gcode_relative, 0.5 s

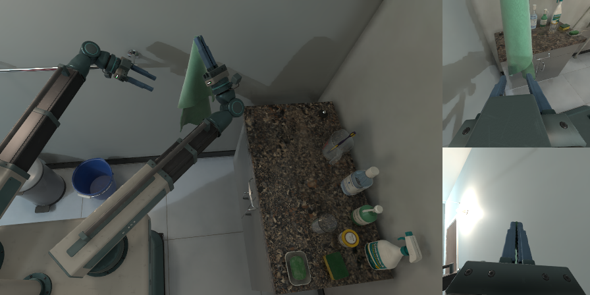R 607 -500 1435, 70 41 59, 65 -71 -28, 3. L 666 -315 1171, -18 -83 -53, -98 21 0, 45. Camera -75 -443 2075, 43 -12 -90, -12 -99 7

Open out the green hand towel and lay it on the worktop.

T1 G91 G1 X0.0 Y0.0 Z0.0 A0.0 B0.0 C0.0 S0.4
